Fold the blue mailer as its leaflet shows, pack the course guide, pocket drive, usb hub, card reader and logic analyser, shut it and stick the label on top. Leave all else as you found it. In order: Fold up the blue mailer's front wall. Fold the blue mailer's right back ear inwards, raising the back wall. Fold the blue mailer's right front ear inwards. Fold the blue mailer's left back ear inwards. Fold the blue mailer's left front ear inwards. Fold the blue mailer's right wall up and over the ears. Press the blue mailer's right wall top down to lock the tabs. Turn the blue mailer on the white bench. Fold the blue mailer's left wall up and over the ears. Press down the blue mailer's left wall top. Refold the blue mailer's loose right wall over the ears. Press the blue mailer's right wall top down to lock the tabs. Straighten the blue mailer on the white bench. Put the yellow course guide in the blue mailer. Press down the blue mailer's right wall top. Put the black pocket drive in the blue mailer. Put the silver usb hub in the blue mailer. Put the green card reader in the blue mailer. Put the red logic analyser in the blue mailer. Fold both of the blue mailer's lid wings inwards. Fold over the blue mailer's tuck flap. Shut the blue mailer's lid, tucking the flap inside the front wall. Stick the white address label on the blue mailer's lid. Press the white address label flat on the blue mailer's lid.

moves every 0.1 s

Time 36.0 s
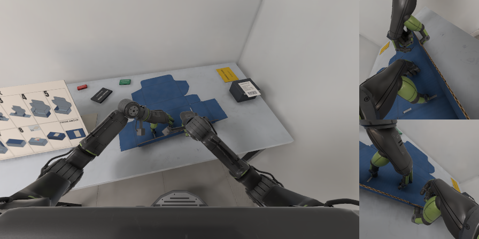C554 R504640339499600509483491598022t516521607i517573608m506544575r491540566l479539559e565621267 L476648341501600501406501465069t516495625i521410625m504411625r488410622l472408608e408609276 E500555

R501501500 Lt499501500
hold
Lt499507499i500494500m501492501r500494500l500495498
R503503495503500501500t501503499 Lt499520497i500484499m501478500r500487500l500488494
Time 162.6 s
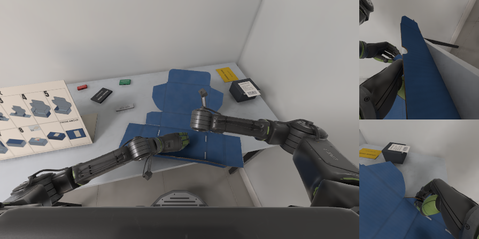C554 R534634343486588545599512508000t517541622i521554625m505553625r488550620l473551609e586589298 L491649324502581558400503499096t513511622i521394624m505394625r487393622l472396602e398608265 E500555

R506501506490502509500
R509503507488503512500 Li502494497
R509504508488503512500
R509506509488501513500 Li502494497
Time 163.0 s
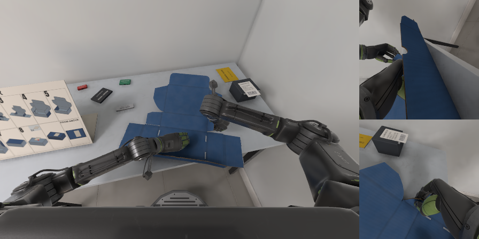C554 R538635346473591531596528500000t516541622i521552625m505553625r487552621l473551609e591587296 L491649324502581558400503499096t513510622i521393624m505394625r487393622l472396602e399608265 E500555

R508507509489499515500
R508509509491498516500e516497490 Li502493497
R508510509492499516500
R508512509491500516500t503532482i498476486m500494497r501497499
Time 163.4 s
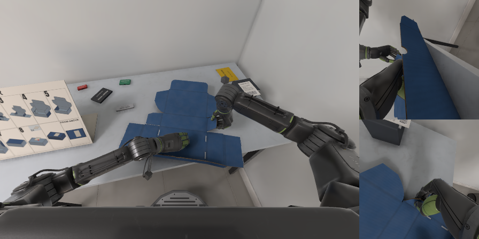C554 R540638349453586518587548497000t516540622i521551624m505552625r487552621l473552609e597586293 L491649324502581558400503499096t512510622i521391623m505394625r487393622l472396602e398608265 E500555

R507512508492501514500 L498506501
R503508505495501509500 L498497501i502496498
L500487502
R498501503500500501500 L507486502499501499500i501498499
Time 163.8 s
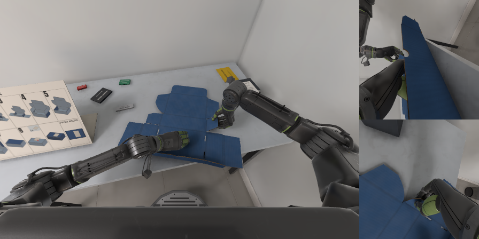C554 R542641350444582512582557493000t515541622i520552625m504552625r488552621l473552609e599586290 L491646324502582557400503499096t519508623i523391623m505394625r487393622l472396602e398607266 E500555

R497499506501498500500 L514492501498500500500t500501501i499502501
R497498510501497500500 L518497501497500500500t497503501i498503501
R496498512501496500500 L518497502498500500500t496504500
R495499514501495500500 L517497502498500501500
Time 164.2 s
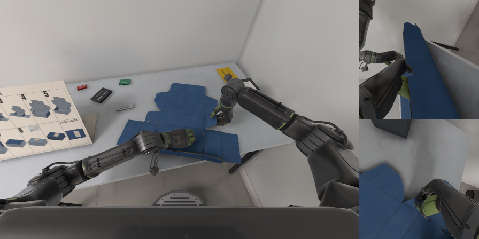C554 R540641355443582510582557497000t516541622i520552625m504552625r488552621l473551609e596586292 L499645325502584555400502499096t516512623i521394624m505394625r487393622l472396602e404609270 E500555

R494499515500494500500 L517498501498500501500
R494499513500495500500 L517498501498500501500
R495499510501496500500 L516498502498500501500
R496499507501497500500 L516498502498501500500
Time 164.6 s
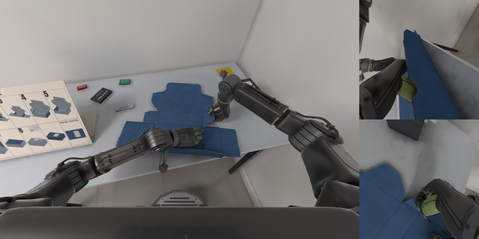C554 R538641360443582506582557503000t516541622i520552625m504552625r488552621l473551609e592586296 L505645325500585552400501499096t515512623i521394624m505394625r487393622l472396602e412611274 E500555

R498499505500498500500 L514498501498501500500
R498499503 L509498500
hold
Rt505532482l500499500 L500499499500500500500
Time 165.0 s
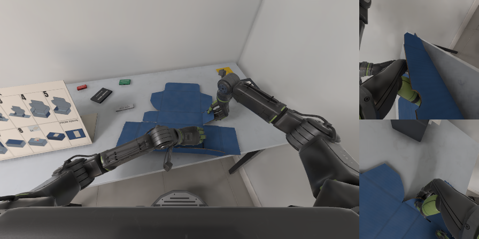C554 R537641361442582505582557504000t516541622i520552625m504552625r488552621l473551609e590585297 L509645326501586550400501500096t515512623i521394624m505394625r487393622l472396602e416612277 E500555

hold
hold
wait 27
Rm500495498r501496499l501499500
hold
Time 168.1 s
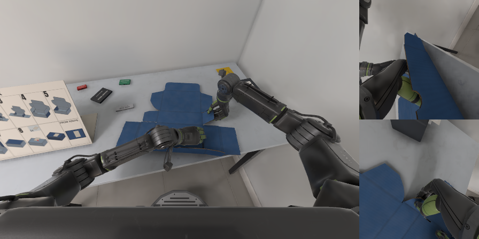C554 R537641361442582505582557504000t516541622i520552625m504552625r488551621l473551609e590585297 L509645326501586550400501500096t515512623i521394624m505394625r487393622l472396602e416612277 E500555

hold
hold
hold
hold
hold
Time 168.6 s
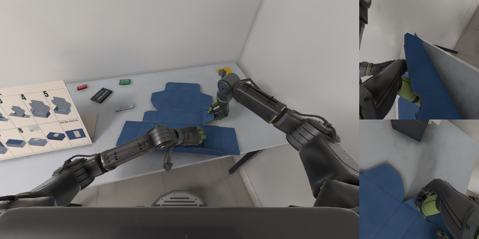C554 R537641361442582505582557504000t516541622i520552625m504552625r488551621l473551609e590585297 L509645326501586550400501500096t515512623i521394624m505394625r487393622l472396602e416612277 E500555

Rt505531483r500496498 L499500499
Rt502516493i500488494m500498499r500498499 L496501501500502500500
Rt500499500i500501500m500501500r500501500l500501500 L492501503500504499500
Rt500498500i499502500m500503500r500503500l500502500 L490501505500504499500
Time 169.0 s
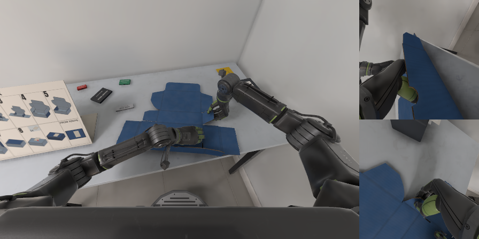C554 R537641361442582505582557504000t516539622i521554625m504553625r488552621l473551609e590585297 L507645327503586550400501504096t515512623i521394624m505394625r487393622l472396602e414610277 E500555

Rt500496500i500504500m500504500r500504500l500503500 L490502505500504499500
R495500500499504499500t500497500i500503500m500504500r500504500l500505500 L495504502
R492503501498507498500 L499506500
R491505502499505498500t499500500i499501500m500502500r500503500l500503500 L501507499
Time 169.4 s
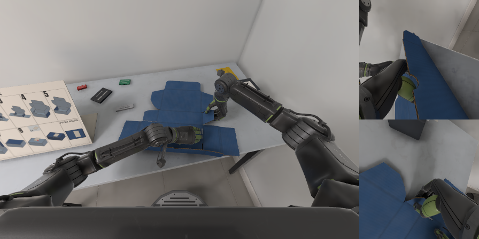C554 R535642362444583507583556498007t516536622i521557625m504558625r488556621l473557609e588586298 L506648328505586550400502507096t515512623i521394624m505394625r487393622l472396602e411609278 E500555

R493506501t500501500 L500507499
R494506500 L500506499
R494507500 L499505499
R495508500 L499507499
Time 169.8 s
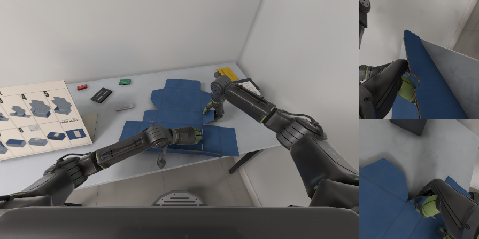C554 R533645363445583508583556498006t516537622i520558625m504558625r488558621l473557609e585587299 L506649329506586550400503507096t514513623i519394624m505394625r487393622l472396602e411609277 E500555

R495507500 L499508499i502500501
L498508500t502499501
Lt504498501i504500500
hold
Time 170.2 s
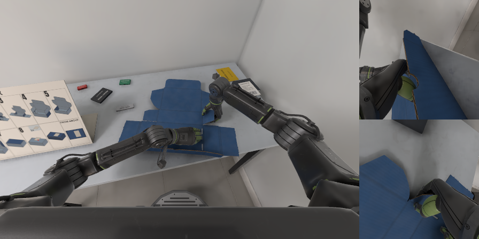C554 R532647363445583508583556498006t516537622i520558625m504558625r488558621l473558609e584588300 L506649329506586551400503507096t513514622i519395624m505394625r487393622l472396602e411610277 E500555

Lt505498501i505499500
R500499499 Lt505497501
Rt499499502i501496500m500495500r499496501l499495500 Li505499500
Lt506497501
Rt499501501i501496500m500495500r500495500l499500500 Li505500500
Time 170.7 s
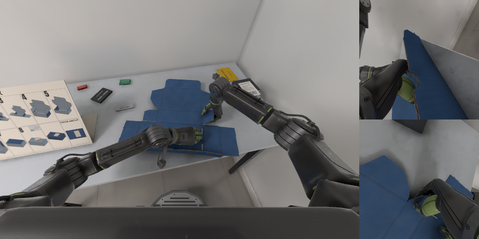C554 R532647363445583508583556498004t515536624i521555625m504555625r487555622l472554610e584588300 L506649329506586551400503506096t513513622i520394624m505394625r487393622l472396602e412610277 E500555

Rt500504500i500496500m500496500r500495500 Lt506496502i505500500
Rt500505500l500503500 Li505500500
Rt501507498i500498499m500498499r500498499l500499500 Lt506495502
Rt503522490i499490495m501494496r501495498 Li505499500
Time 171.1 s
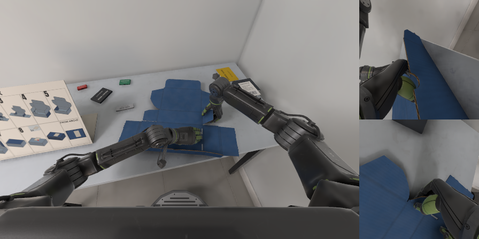C554 R532647363445583508583556498000t515537625i521552625m504552626r487553622l472556610e584588300 L506649329506586551400503507096t514514622i521395624m505394625r487393622l472396602e411610277 E500555

Rt505535481i499483491m501490494r501493497l501497499
Rt505537478i499481490m501489494r501493497l501497499 Lt506495502
Rt505537479m501488494r501492496 Li505500500
R501497498503500500500i501481490r502492496e507498498 Lt506495501
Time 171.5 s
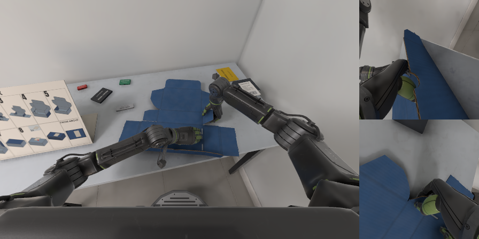C554 R532647363445583508583556499000t515540623i519551624m505552625r487552622l473554609e584588299 L506649329506586551400503506096t515513623i521394624m505394625r487393622l472396602e412610277 E500555

R501494497507498500500l500499500
R501493496509497500500 Lt507495502
R501493496509498500500
R501493495508498500500 Lt507494502
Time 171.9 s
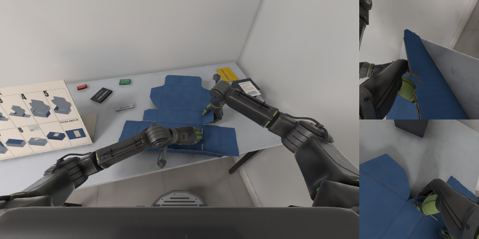C554 R532645362444582516583555508000t515540624i520551624m507552625r488552622l473553609e589588297 L506649329506586551400503506096t515513623i521394624m505394625r487393622l472396602e412610277 E500555

R500492494508497500500
R500492494509497500500
R500493494509497501500
R500493494508497502500 Lt507494502
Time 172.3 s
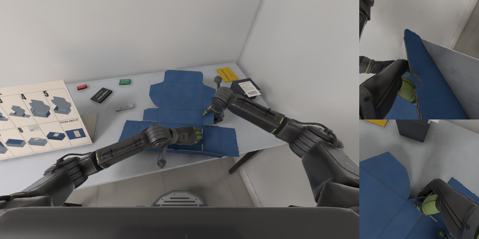C554 R532643360444579524583553519000t516540623i520552624m507552625r488552622l473553609e594589292 L506649329506586551400503507096t515513623i522394624m505394625r487393622l472396602e411609277 E500555

R500493494508497502500m498487492l500499500 Lt507493502
R500493494509496502500 Li503501501
R500493494509496501500
R500493494509496501500
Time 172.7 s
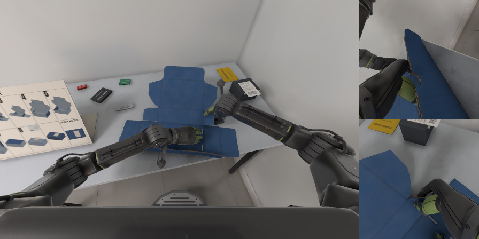C554 R532641359441575531581551530000t516540623i520552624m508552625r488551622l473552609e598590288 L506648329506586551400503507096t515512623i522393624m505394625r487393622l472396602e411609277 E500555

R500493494508496501500m497486492r501494497l500499500 Lt507494501i502503501
Lt507495501
R499496497 Lt507496501
Rm502489494l500499500 Lt507496501i501504502
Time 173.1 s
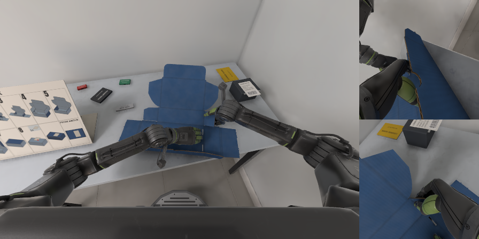C554 R532640358440572535580549536000t515540623i520552625m502552625r488551621l473551609e601590285 L506648328506586551400503507096t515512623i523392623m505394625r487393622l472396602e411609278 E500555

Li501505502
Li500505502
Rt504535480m499487492l500499500 Li500505502
hold
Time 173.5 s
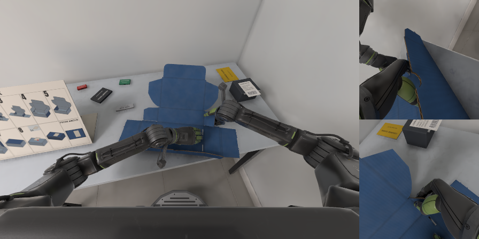C554 R532640357440572535579549536000t516540623i520552625m506552625r488551621l473550609e601590285 L506649328506586551400502507096t515512622i522393624m505394625r487393622l472396602e411609278 E500555

Li500506502
hold
hold
Rl500499500 Li500507503
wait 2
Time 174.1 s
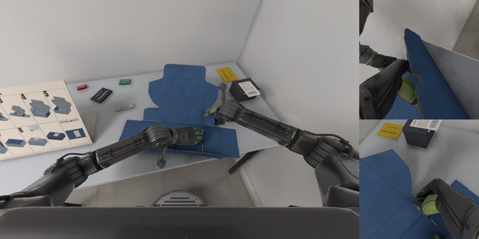C554 R532640357440572535579549536000t516540623i520552625m505552625r488551621l473549609e601590285 L506649328506586550400502507096t515513622i521394624m505394625r487393622l472396602e411609278 E500555

hold
Li500507503
Lt506496501
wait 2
Lt505496500i501508503
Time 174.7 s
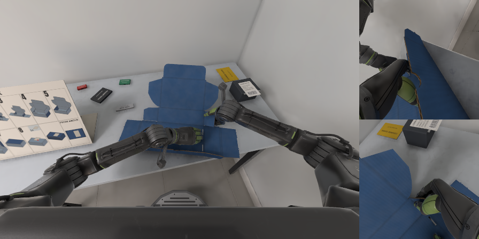C554 R532640357440572535579549536000t516540623i520552625m505552625r488551621l473549609e601590285 L506649328506586550400503508096t514513622i521393624m505394625r487393622l472396602e411609278 E500555

hold
Li501509503
Rt503535480i499480490l501499499 Lt504496501
Lt504495501
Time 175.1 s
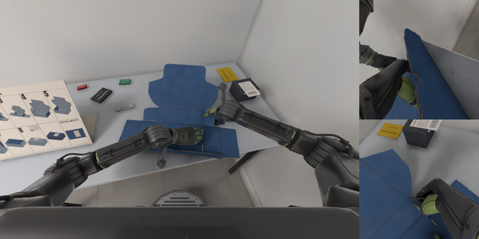C554 R532640357440572535579549536000t516540623i521552625m505552625r488551621l473549609e601590285 L506649328506586550400503507096t514513622i520394624m505394625r487393622l472396602e411609278 E500555

Lt506494502
Ri498481491 Lt505494502i502509503
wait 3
Rt502535480i499480489 Lt505494501
Lt505495501
hold
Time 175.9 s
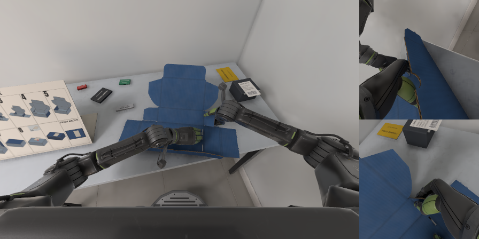C554 R532640357440572535579549536000t516540623i521552625m505552625r488551621l473549608e601590285 L507649328506586550400503507096t514513622i521394624m505394625r487393622l472396602e411609277 E500555

Ri498481490
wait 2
Ri497482491 Li502509503
hold
R498496499501500501500
R500496495504499501500e507497495 L497510501
R503495489508498502500 L496511501
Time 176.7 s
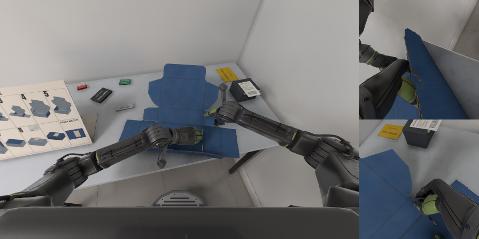C554 R533640357439571536579548537000t516540623i522552625m505552625r488551621l473548608e602590284 L507649328506586550400503507096t514513622i521394624m505394625r487393622l472396602e411610277 E500555

R503494487511495502500
R502495488512493502500
R500495490512492502500 L496511501
R500495491512491502500
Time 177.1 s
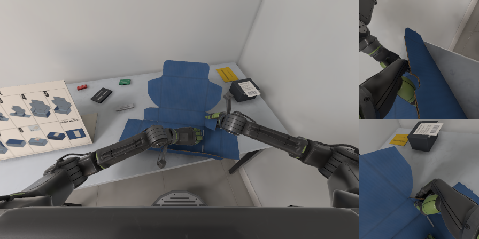C554 R534639353435562543574542552000t516540623i522553625m505552625r488551621l473548608e607590277 L507649328507586550400503508096t513513622i522394624m505394625r487393622l472396602e411609277 E500555

R500496492511490501500
R500497493509491502500
R500497494508491502500 Li500510503
R500497494508490502500 L495511502
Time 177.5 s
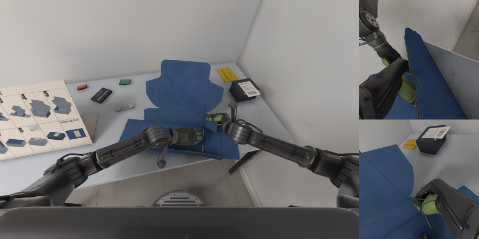C554 R534638352428555543566535566000t516541623i522553625m505552625r488550621l474548608e612590271 L507649328507586550400503508096t513513622i522394624m505394625r487393622l472396602e411609278 E500555

R500498494508490502500
R500498495507491501500
R500498496507491501500
R500498496508490501500e505502487 Li500511503
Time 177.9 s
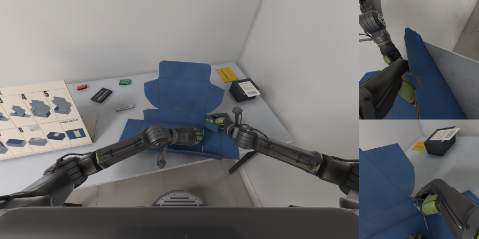C554 R534638350422548539556527578000t516541623i522553625m505552625r488550621l474548608e614590266 L507649328507586550400503508096t513512622i522393624m505394625r487393622l472396602e411609278 E500555

R501498496508490500500
R501499496507489500500
R501499497507489500500e502502489
R501499497507489500500
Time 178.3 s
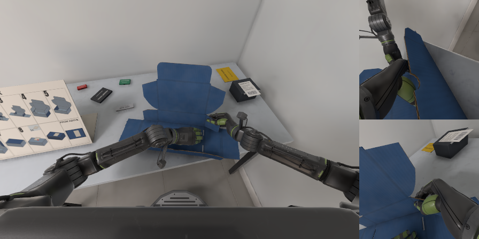C554 R534638349416543533544518588000t516541623i522553625m505552625r488550621l474548608e615591261 L507649328507586550400503508096t513512622i521393624m505394625r487393622l472396602e411609278 E500555

R501499497507489499500
R501499497507490499500 Lt507496501i500512504
R500499497507490499500
R500499497507489499500
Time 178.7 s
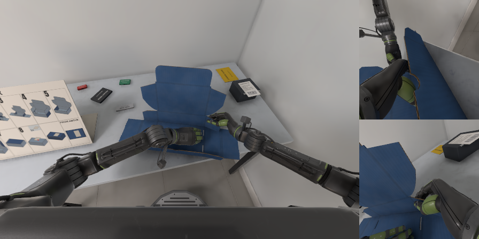C554 R534638348412541525531508595000t516541623i522553625m505552625r488550621l474548608e615593259 L507649328506586550400503508096t513512622i521393624m505394625r487393622l472396602e411609278 E500555

R500499498505492499500t502534481i498480491m500486492l499501500
hold
R500499498500499499500 Li501512504
Ri499479490m501488493
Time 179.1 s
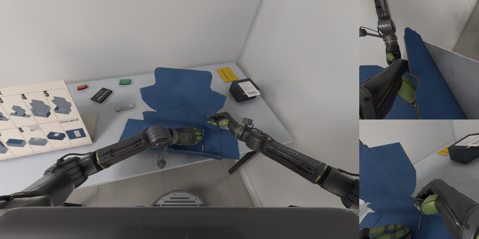C554 R534638348411540521524503597000t515541623i520553625m504552625r488549621l473549608e614594258 L507649328506586551400503508096t513512622i520394624m505394625r487393622l472396602e411609278 E500555

hold
hold
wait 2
Li502510503
hold
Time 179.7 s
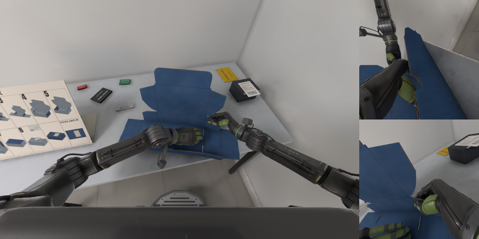C554 R534638348411540521524503597000t515540623i521553625m504552625r488549621l473549608e614594258 L507649329506586551400503507096t513513622i521396625m505394625r487393622l472396602e411610278 E500555

Rt502534481r500497499
Li502509503
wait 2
Li502509502
hold
Li502509502
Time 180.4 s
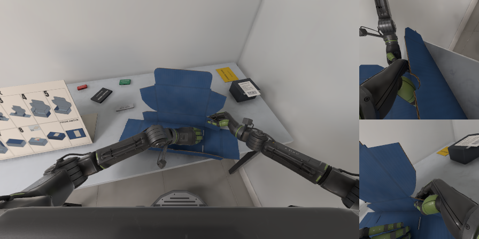C554 R534638348411541521524503597000t515540623i521553625m504552625r488549621l473549608e614594258 L507649329507586551400503507096t513512622i521394624m505394625r487393622l472396602e411609278 E500555

hold
Li502510503
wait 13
Rt501533481i498479489m501487492
Li502511503
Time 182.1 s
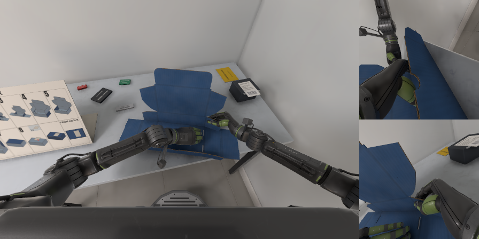C554 R534638348411541521524503597000t515540623i521552625m507552625r488549621l473549608e614594258 L507649329507586551400503507096t513512622i521394624m505394625r487393622l472396602e411610278 E500555

Rm500486491 Li502512503
Rt501534481i497482491m498483488 Li502513503
Li502514504
Ri497483492m500487492
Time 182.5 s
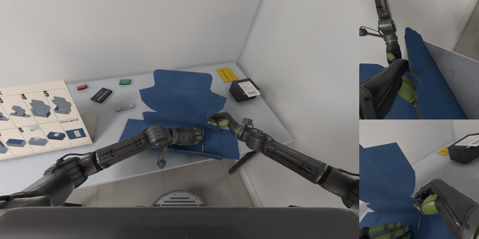C554 R534638348411541521524503597000t516539624i524552625m504550624r488549621l473549608e614594258 L507649329507586551400503507096t513512622i521395624m505394625r487393622l472396602e411609278 E500555

Rt501535481i496485493m501489494
Ri497483492m501488493 Li502514503
Ri498480490m500486491
Ri499478488m500486491r501496498
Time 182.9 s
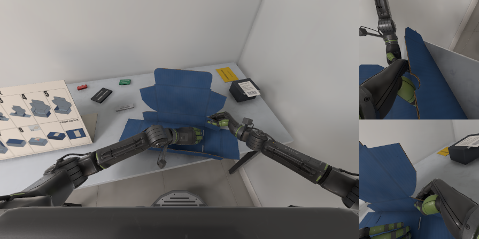C554 R534637348411541521524503597000t514540623i520553625m502551624r488549621l473549608e615594258 L507649329507586551400504507096t513512622i521395624m505394625r487393622l472396602e411610278 E500555

Ri500477488m503491495
Ri498479490
Ri498481491m501489494r500497499
Rm501487492
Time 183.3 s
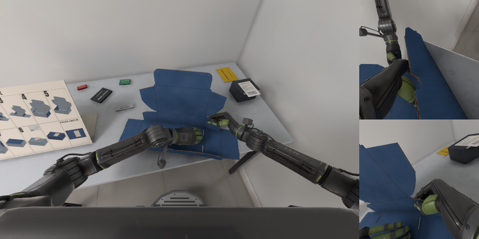C554 R534638348411541521524503597000t515540624i522552625m503551624r487549621l473549608e614594258 L507649329507586551400504507096t513512622i521395624m505394625r487393622l472396602e411609278 E500555

Rm501488493
Rm503491495r501496498
hold
Ri498480490m500487492
hold
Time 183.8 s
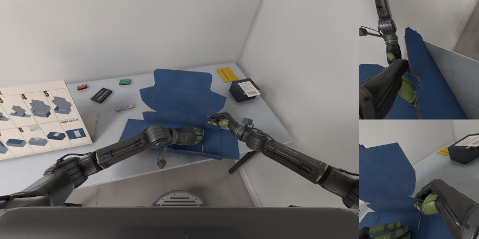C554 R534638348411541521524503597000t515540624i521552625m505551624r488549621l473549608e615593258 L507649329507586551400504507096t513512622i521395624m505394625r487393622l472396602e411609278 E500555

hold
Ri498479489m501488493
hold
R500500499m502490495
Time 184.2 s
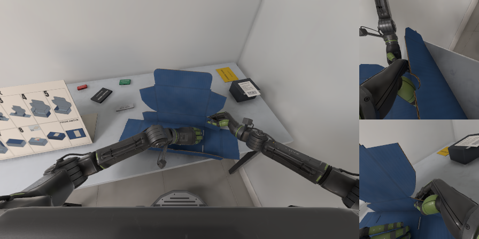C554 R534638348411541521524503597000t515539624i522552625m502550624r488549621l473549608e615593258 L507649329507586551400504507096t513512622i521395624m505394625r487393622l472396602e411610278 E500555

Ri497481490m503493496r501497499
hold
Rm501489493
R499499500500496500500
